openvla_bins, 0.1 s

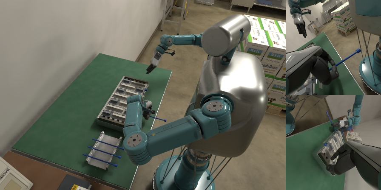R 37 -157 1347, -48 56 68, -30 62 -72, 11, tips 16 29 124, 15 65 126, 6 44 74. L 32 121 1168, 12 78 62, -29 63 -73, 0, tips 18 -37 106, 19 -52 108, 6 -45 63. Base. Camera 911, 8 -74 -67

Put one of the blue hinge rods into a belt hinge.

128 128 128 128 128 128 29 128 128 128 128 128 128 128 128 128 127 128 128 128 128 128 0 128 128 128 128 128 128 128 128 128 128 128 128
